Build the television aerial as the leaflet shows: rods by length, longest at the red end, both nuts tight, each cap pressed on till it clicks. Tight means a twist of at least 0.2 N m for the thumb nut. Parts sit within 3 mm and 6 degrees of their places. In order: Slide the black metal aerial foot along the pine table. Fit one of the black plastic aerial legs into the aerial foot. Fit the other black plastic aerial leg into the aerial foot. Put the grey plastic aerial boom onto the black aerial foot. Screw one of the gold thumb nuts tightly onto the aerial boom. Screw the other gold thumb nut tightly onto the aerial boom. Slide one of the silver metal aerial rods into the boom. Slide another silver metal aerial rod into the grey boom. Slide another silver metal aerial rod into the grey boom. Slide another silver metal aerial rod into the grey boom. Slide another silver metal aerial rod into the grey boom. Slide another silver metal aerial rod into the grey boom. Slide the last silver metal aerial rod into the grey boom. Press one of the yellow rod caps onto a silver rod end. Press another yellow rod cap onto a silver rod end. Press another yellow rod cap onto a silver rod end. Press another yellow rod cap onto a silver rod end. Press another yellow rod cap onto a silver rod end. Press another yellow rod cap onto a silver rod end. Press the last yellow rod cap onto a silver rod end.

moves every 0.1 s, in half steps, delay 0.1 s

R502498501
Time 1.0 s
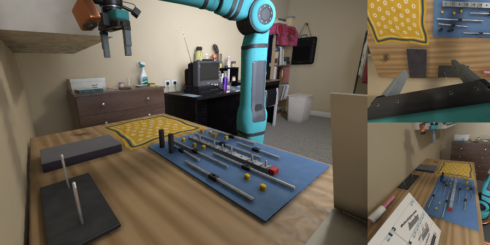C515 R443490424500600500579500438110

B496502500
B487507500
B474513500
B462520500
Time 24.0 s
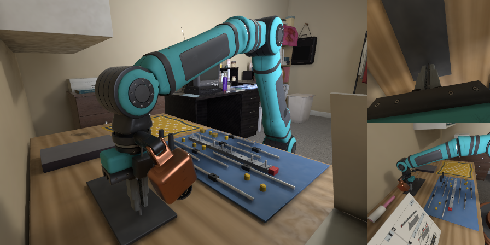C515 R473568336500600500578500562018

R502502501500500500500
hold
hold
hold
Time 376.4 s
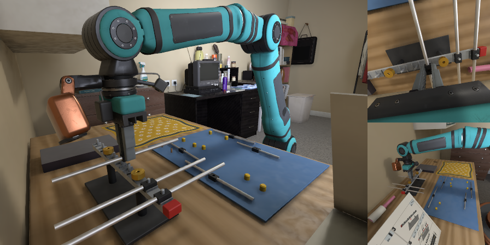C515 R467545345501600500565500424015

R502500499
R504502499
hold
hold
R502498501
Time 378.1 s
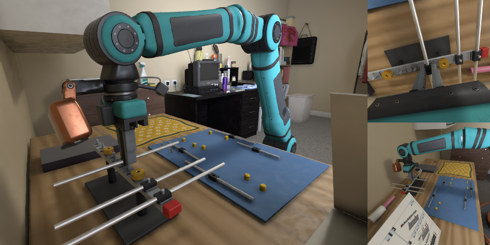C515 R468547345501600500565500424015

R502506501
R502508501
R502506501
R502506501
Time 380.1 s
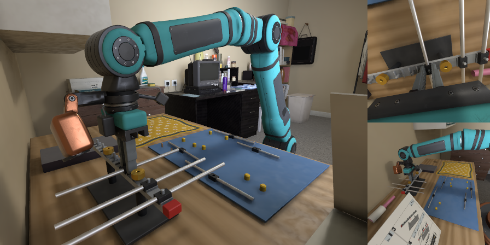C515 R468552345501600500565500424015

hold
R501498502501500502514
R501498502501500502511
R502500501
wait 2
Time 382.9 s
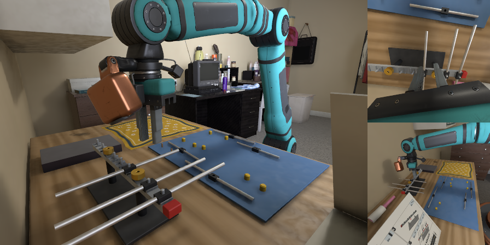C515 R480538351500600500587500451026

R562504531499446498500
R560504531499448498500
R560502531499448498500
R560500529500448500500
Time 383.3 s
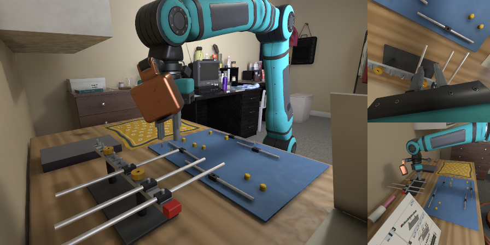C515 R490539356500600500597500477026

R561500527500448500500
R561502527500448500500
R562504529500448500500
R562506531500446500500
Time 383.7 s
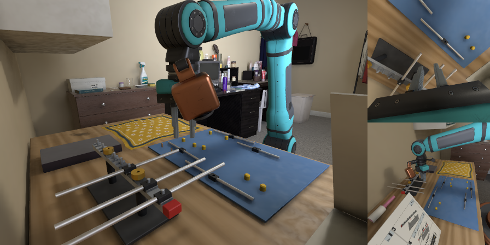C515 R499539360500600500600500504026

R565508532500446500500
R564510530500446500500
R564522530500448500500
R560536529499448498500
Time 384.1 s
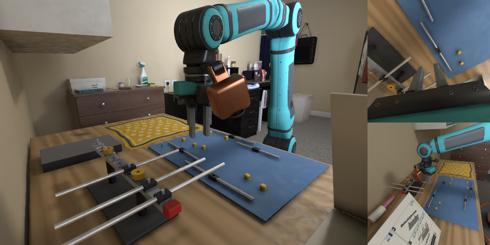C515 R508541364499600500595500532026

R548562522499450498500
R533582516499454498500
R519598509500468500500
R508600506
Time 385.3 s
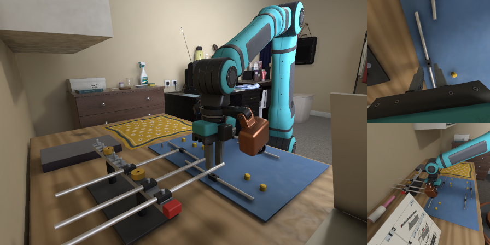C515 R516565369500600500579500562026

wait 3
R500498500
hold
hold
R501500502
R501504502
R501510502
R501512502
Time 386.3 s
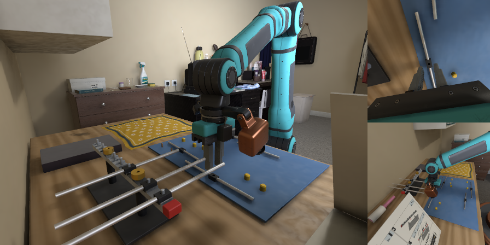C515 R516565369500600500579500562026

R501514502
R501514504
R501516504
R501516504
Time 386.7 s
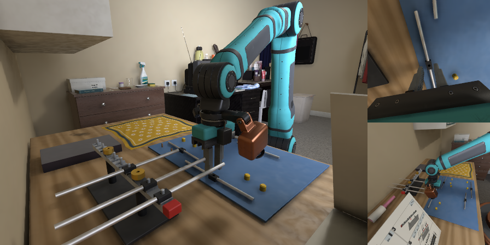C515 R516567369500600500579500562026

R501516502
R501516502
R501514502
R501514504
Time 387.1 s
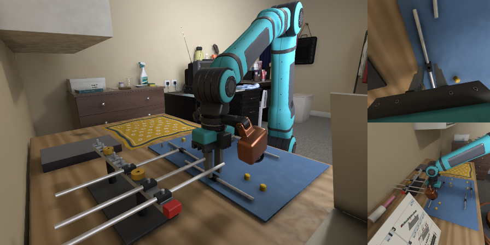C515 R516570369500600500579500562026

R501514504
R503512503
hold
hold
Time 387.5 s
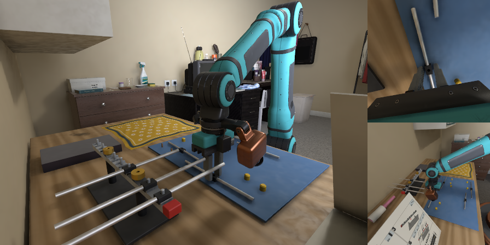C515 R516573369500600500579500562026

hold
R501498502
hold
R501498502500500500474
hold
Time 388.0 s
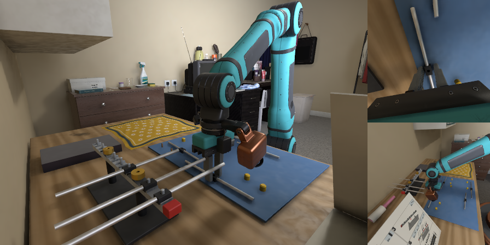C515 R516573369500600500579500562024

hold
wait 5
R500486500
R500472500
R501444502
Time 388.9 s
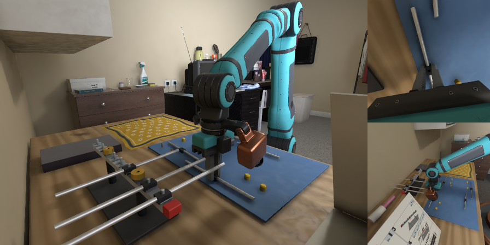C515 R516572369500600500579500562015

R501418502
R501392502
R500374500
R498370499500508500500
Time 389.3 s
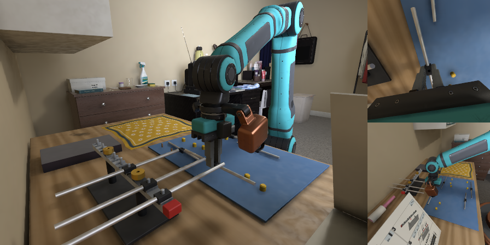C515 R516561369500600500579500562015

R493378496500518500500
R479396493500530500500
R468416490500540500500
R457438487500546500500
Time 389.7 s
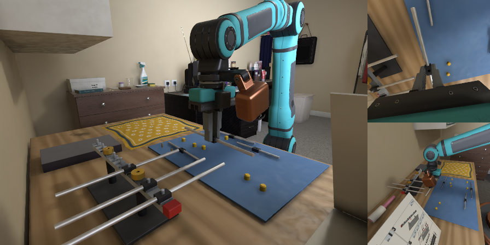C515 R514543369500600500584500554015

R448458485500550500500
R444476484500550500500
R444486484501550502500
R444492484501550502500
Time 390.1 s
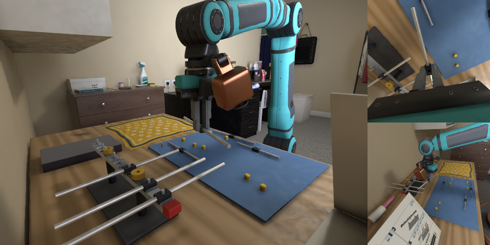C515 R507537366501600500595499531015

R446496484501550502500
R446498484500552500500
R446496486500552500500
R447498487500550500500
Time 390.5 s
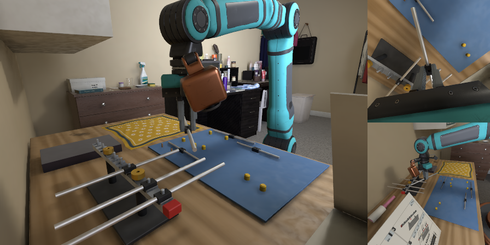C515 R498537364500600500600500505015

R447496487501550502500
R447498487501550502500
R446496486501550502500
R446496486500550500500
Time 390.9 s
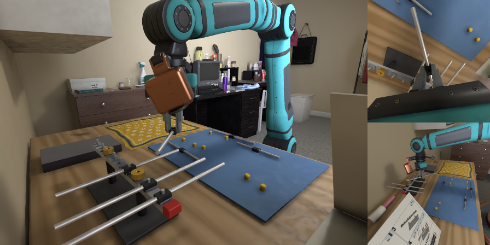C515 R490537362500600501598500479015

R446496486498550501500
R444496486498552501500
R442498485499552502500
R437496482501552502500
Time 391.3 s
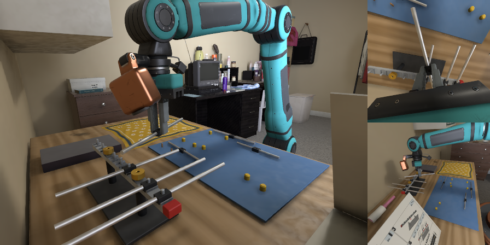C515 R482536359501600500589500454015

R435496480500550500500
R428498478500548500500
R421502478500546500500
R422520480500534500500
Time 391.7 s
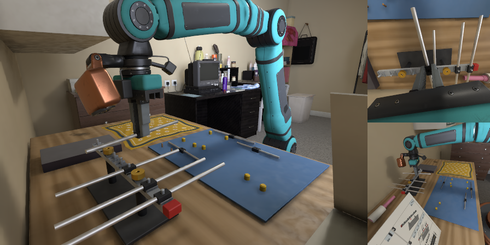C515 R472536356501600500574500433015

R429536482
R453544488
R475540492
R491526498
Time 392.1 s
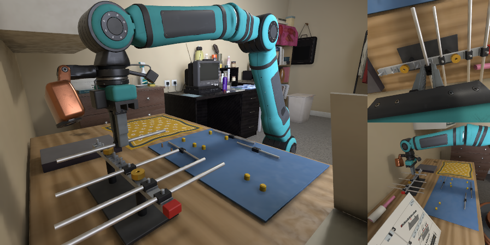C515 R461541353501600500566499425015

hold
hold
hold
hold
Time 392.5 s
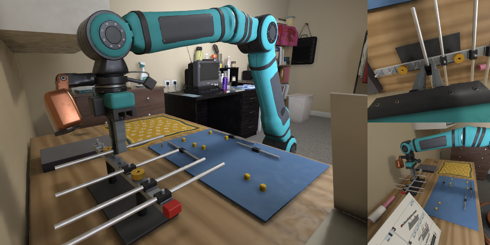C515 R460544353501600500566500425015

hold
hold
R504498499
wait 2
R506504498
R507510496
R507510496
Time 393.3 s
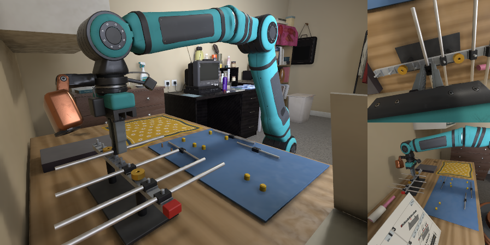C515 R461544353501600500566500425015

hold
hold
hold
hold
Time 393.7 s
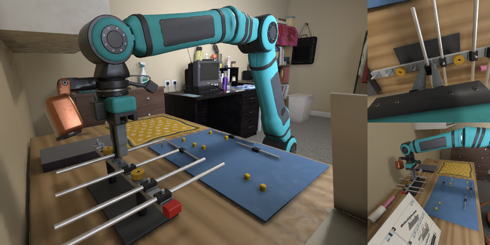C515 R461546353501600500566500425015

R504498501
R504500501
hold
R504500501
R504502499
R504504499
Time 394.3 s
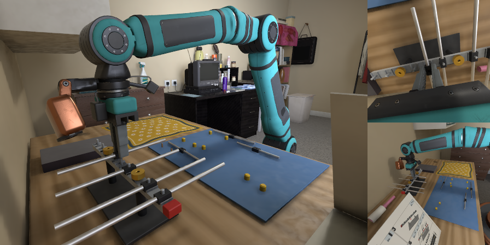C515 R462547353501600500566500425015

R502506499
R502506501
R502506501
R502510501
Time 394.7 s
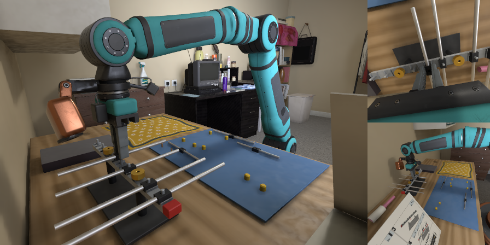C515 R462547352500600500566500425015

R502512501
R502498499
hold
hold
hold
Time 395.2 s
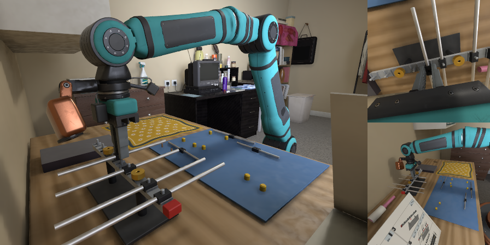C515 R462547352500600500566500425015

R502498501
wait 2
R501496504
hold
R501496504
R501498504
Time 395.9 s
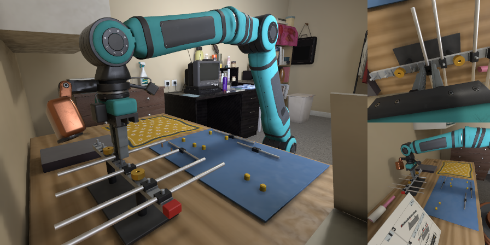C515 R461547353501600500566500425015

R501500502
R501504502
R502506499
R502506499
R502506499
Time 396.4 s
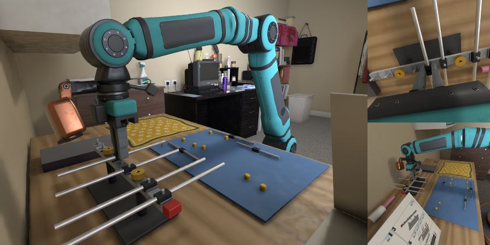C515 R461548353501600500566500425015

R502506499
R502506499
R502506499
R502506499
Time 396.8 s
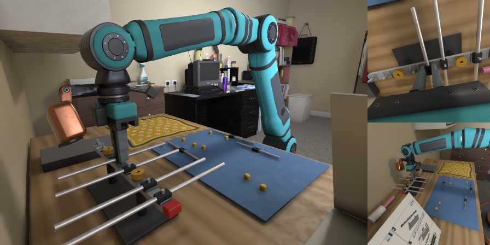C515 R461549353501600500566500425015

R502506499
R502506501
R502506501
R502506501
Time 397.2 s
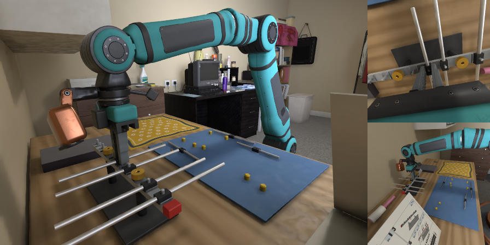C515 R461551353501600500566500425015

R502506501
R502508499
R502506499
R502506499
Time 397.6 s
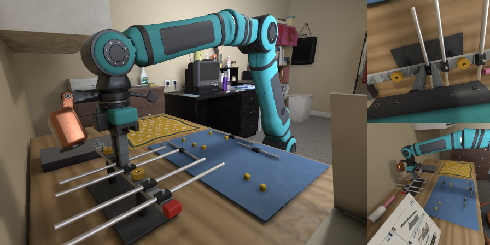C515 R461552353500600500566500425015

hold
hold
R502498499
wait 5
R502498501500500500514
R502498501500500500511
hold
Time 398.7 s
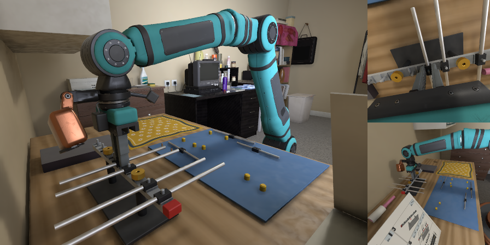C515 R461552353501600500566500425021

hold
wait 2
R502488499
R502474501
R503446503
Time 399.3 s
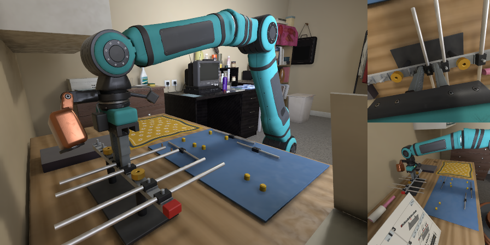C515 R461552353501600500566500425026

R511424509
R532422533501494502500
R557436559501486502500
R579462584500474500500
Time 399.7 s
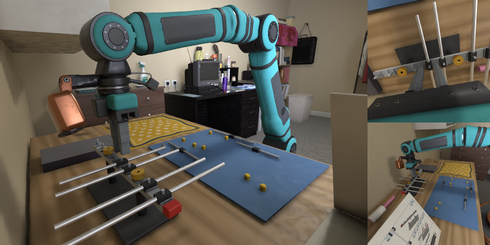C515 R462543354501600500566500425026

R591480598500464500500
R594496603500456500500
R596504602500450500500
R596506600500448500500
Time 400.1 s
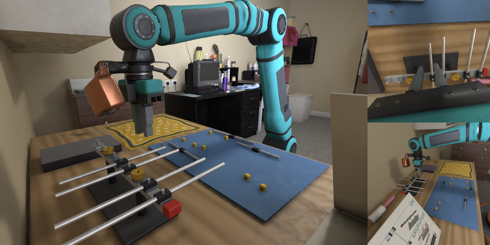C515 R474539367500600500577500436026

R593506597500448500500
R588504594500448500500
R583502592500448500500
R582504590502448499500
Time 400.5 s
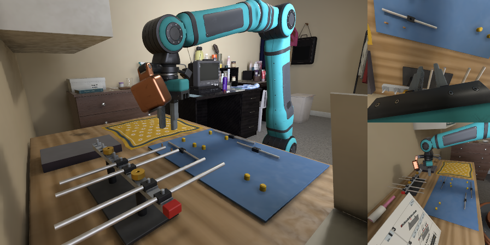C515 R488540381500600500591500459026

R581506586502448499500
R581506586502448499500
R581506586500448500500
R580504588499446498500
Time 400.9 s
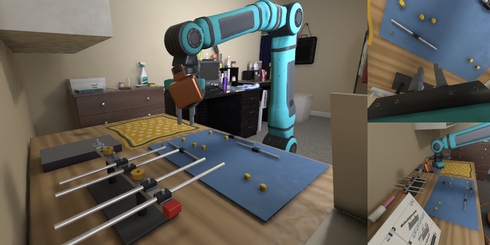C515 R500541394499600500599501485026

R580504588499446498500
R580504588500448500500
R582504590500448500500
R588504594502448499500
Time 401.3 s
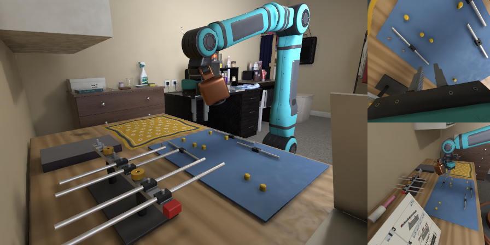C515 R512542407500600500599500513026

R589504598502448499500
R594506603502448499500
R597508606500450500500
R598514610500452500500
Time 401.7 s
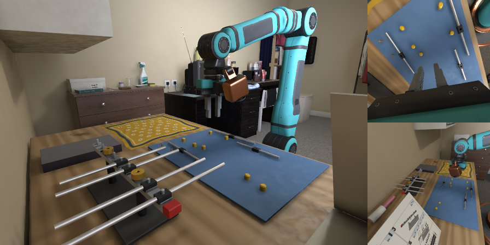C515 R525543421500600500592500539026

R594522609500458500500
R585548599502472499500
R573572586502484499500
R558592567
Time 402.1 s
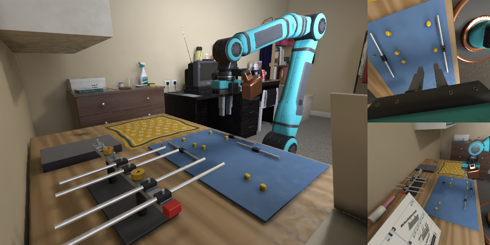C515 R539546437499600499581501559026

R545596550
R532582535
R521560523
R512536513
